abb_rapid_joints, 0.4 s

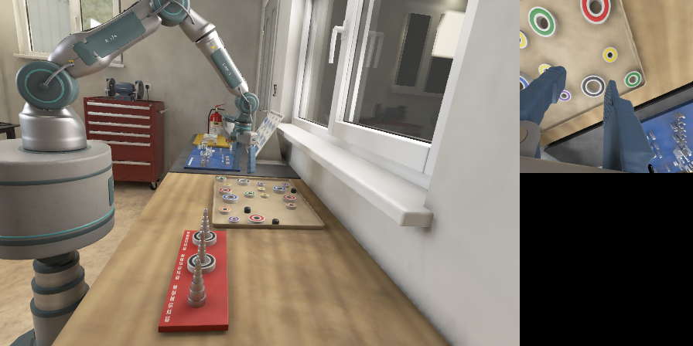R joints 7 44 96 7 43 -35, 601 -48 877, -4 8 -100, -40 91 10, 62. Torso joints 200. Base. Camera 116 -991 1156, 51 81 -27, 86 -51 9
MoveAbsJ [6.8,44.4,95.8,6.7,42.9,-35.4], vmax, fine, tool0;
g_MoveTo 61.7;
Set_torso [200.1];
Set_base [0.0,0.0,0.0];

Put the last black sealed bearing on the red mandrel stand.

MoveAbsJ [4.7,48.4,93.1,7.7,41.1,-34.8], vmax, fine, tool0;
Set_base [0.0,-0.2,0.0];
